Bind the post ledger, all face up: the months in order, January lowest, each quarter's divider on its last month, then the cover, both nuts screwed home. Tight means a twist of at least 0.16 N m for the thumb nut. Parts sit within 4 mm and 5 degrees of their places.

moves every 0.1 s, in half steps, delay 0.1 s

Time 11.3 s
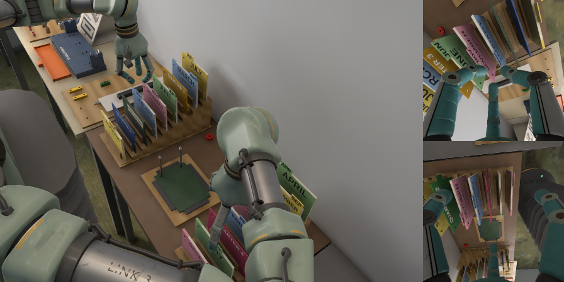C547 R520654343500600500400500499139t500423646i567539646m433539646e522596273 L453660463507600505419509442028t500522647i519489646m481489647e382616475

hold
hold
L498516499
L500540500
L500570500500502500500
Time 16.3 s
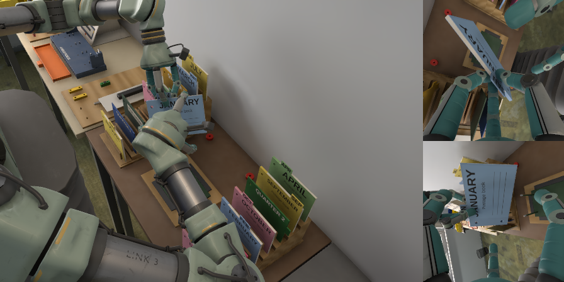C547 R485653406502557582470579446139t500423646i567539646m433539646e514634297 L479652426522585452494452412001t500511646i504495645m493495644e399619470

R498508513
hold
hold
hold
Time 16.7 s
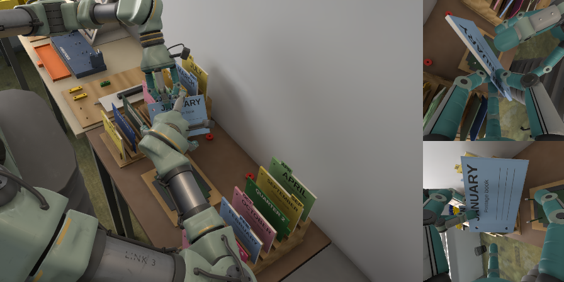C547 R485656410500554584474581448139t500423646i567539646m433539646e512637297 L479653425526582449500447415001t500511646i504495645m493495644e397620470

R498504508502498505500 L499498497500500500500
R497512519501498512500
R496520531502496514500
R497522538501498512500
R496520536501498507500 L498496499
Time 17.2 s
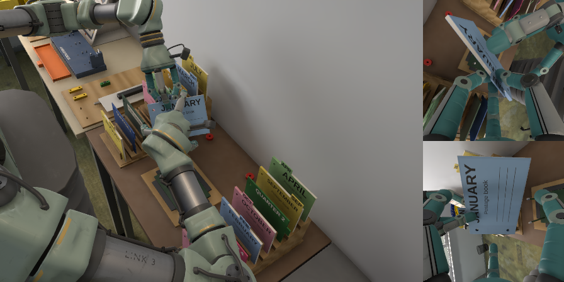C547 R485657412497554584471580448139t500423646i567539646m433539646e512637298 L480653425526582449500447415001t500511646i504495645m493495644e397621469

R497516528
R496508516
hold
hold
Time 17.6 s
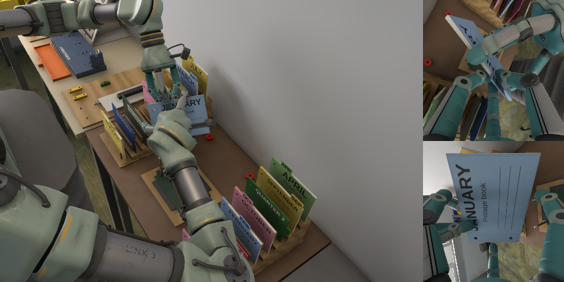C547 R484661418494553584469580448139t500423646i567539646m433539646e511639302 L480653425526582449500447415001t500511646i504495645m493495644e397620470

R498498499
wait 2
Rt500508501i493496501m504498500
hold
Rt500507501i493496501m504498500
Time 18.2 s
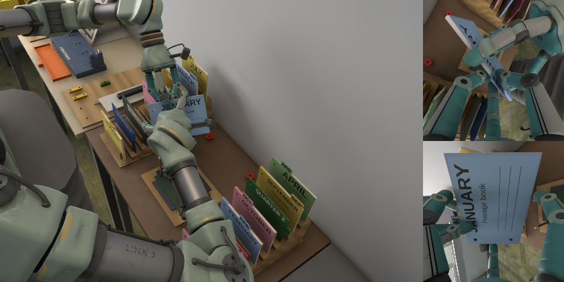C547 R484661418495553584469580448136t500424646i565538647m434538647e511639303 L480653425526582449500447415001t500511646i504495645m493495644e397620470

Rt500506501i494496501m504498500
Rt500505500i494497500m503498500
Rt500505500i494496500
Rt500505500i493495500
Rt500508500m502499500
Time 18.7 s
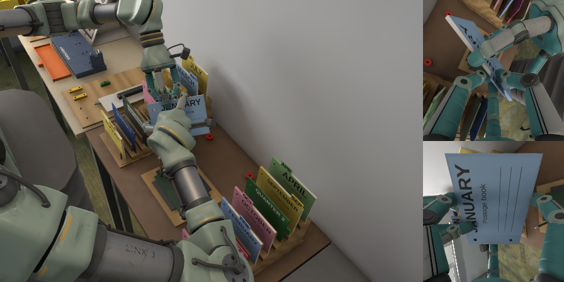C547 R484661418495553584469580448121t500432647i558534647m439535646e511639303 L480652425526582449500447415001t500511646i503495645m493496644e397620470

Rt500509501
Rt500512501m504498501
Rt500514501
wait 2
L499498497t500487493i485510489m514508490
R499500497 Lt500499500i499500500m501500500
R498502495 L499500497t500501500i501499500m499499500
L500500496t500502500i502499500m498499500
